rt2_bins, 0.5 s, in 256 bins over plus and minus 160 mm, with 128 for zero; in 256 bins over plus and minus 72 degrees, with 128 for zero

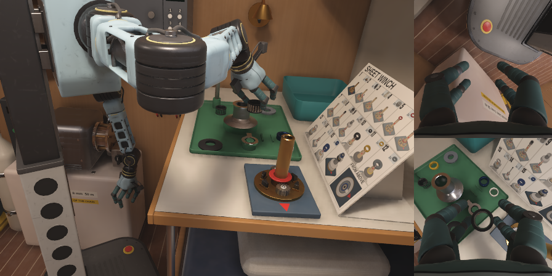R 442 -266 1072, 62 18 -76, 27 -96 0, 51, tips 19 -33 131, 19 34 131, -19 26 133, -19 -28 133. L 159 202 463, -20 2 -98, -90 -40 17, 46, tips 19 31 131, 19 -31 131, -19 -31 131, -19 31 131. Base. Camera -74 -879 1358, 45 76 -47, 87 -48 5

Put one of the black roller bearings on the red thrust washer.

0 114 35 140 128 127 119 140 128 128 128 128 128 128 128 128 128 128 128 128 128 128 128 128 128 128 149 128 128 128 128 128 128 128 128 128 128 128 128 128 128 128
